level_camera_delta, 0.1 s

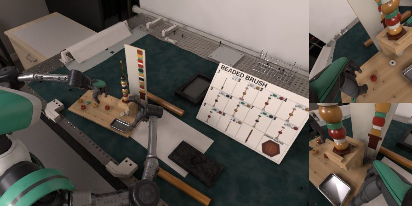R -99 872 720, -54 84 -4, 25 21 95, 87, tips 15 -12 123, 25 136 106, 6 43 74, -10 40 66, -21 39 59. L -272 820 827, 0 100 0, -56 0 -83, 23, tips 15 -21 124, 15 -73 125, 6 -44 75, -10 -41 66, -22 -39 60. Base. Camera 1706, 0 72 70, 100 1 0

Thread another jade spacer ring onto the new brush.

R502499496500500500501t500500500i500505494m500500500r500500500l500500500 L500500500500500500501t500500500i500500500m500501500l500501499 B500500500
